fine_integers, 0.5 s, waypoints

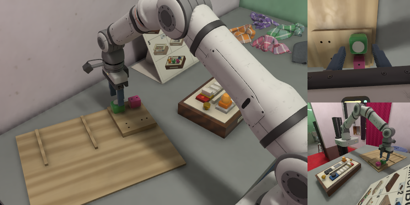R 738 -38 86, 0 0 -100, 98 -22 0, 56. Base. Camera -36 465 788, 59 -51 -62, -66 -75 -1
73828,-3783,8610,-24489,-19591,-11,5640,0,0,0

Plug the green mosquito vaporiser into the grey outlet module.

73791,-3704,5110,-25030,-19015,-20,5640,-55,-1,1
